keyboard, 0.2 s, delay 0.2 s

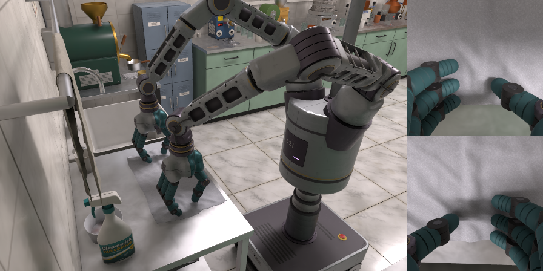R -240 801 1170, 1 100 1, -89 1 -45, 56, tips 0 -43 232, 37 41 235, 0 41 234, -37 41 235. L -77 801 838, 1 100 0, 89 0 45, 56, tips 0 43 231, 37 -41 235, 0 -41 234, -37 -41 235. Camera 1695, 0 52 86, 100 0 0

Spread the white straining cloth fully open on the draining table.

R> f2 x1 L> f2
